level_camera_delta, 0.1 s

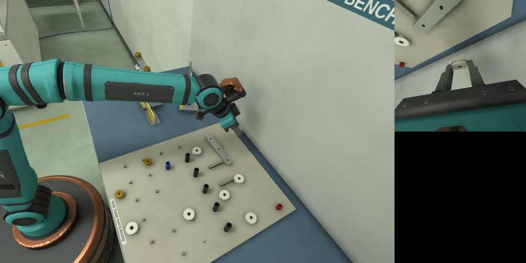R 208 571 526, 62 78 9, -14 0 99, 33. Base. Camera 701, 7 75 65, 100 -10 0

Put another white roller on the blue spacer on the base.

R457473556500495500467 B500500500
